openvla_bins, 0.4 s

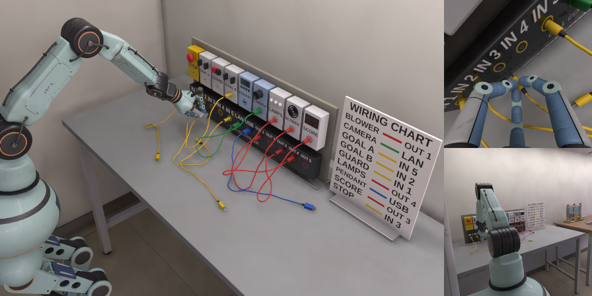R -77 -138 1852, 63 37 68, -32 92 -21, 6, tips 0 -8 143, 12 3 145, -12 3 145. Base. Camera 1044, -1 -81 -59

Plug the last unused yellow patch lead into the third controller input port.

125 119 125 136 159 112 0 128 128 128 128 128 128 128 128 128 128 128 128
